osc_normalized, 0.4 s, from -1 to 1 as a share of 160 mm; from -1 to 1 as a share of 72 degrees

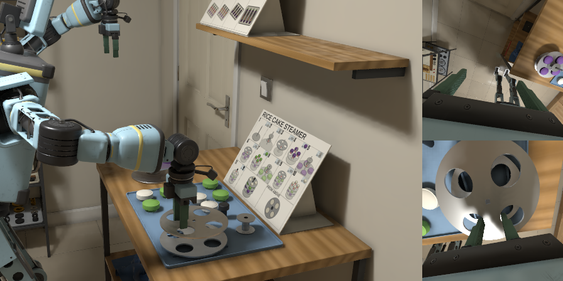R 365 -611 82, -1 1 -100, -7 -100 -1, 37. L 481 309 403, 0 0 -100, 0 -100 0, 110. Base. Camera -163 -1718 725, 46 83 -32, 88 -48 2

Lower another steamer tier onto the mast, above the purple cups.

[0.038, 0.194, 0.119, -0.002, -0.002, 0.013, 0.46, 0.000, 0.000, 0.000, 0.000, 0.000, 0.000, -1.00, 0.000, 0.000, 0.000]
